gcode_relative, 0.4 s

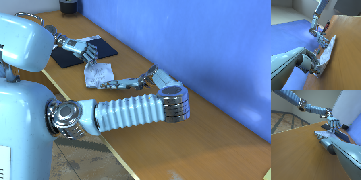R 486 -285 -7, -24 5 -97, 57 82 -10, 55, tips 57 140 60, 29 204 87, 6 219 89, -19 208 85, -44 176 76. L 704 -88 39, 27 -39 -88, 34 89 -29, 0, tips 16 -78 127, 25 -90 128, 7 -90 127, -11 -90 122, -28 -93 106. Camera -466 -413 750, 81 5 -58, 13 -99 9

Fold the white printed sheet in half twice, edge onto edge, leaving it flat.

T1 G91 G1 X1.2 Y0.3 Z-2.5 A0.0 B0.0 C0.0 S53.6
T1 M100 (middle) -0.2 -1.0 0.9
T1 M100 (ring) 0.0 -2.1 2.5
T2 G91 G1 X-9.0 Y-0.6 Z9.5 A-1.3 B-7.9 C-3.6 S0.0
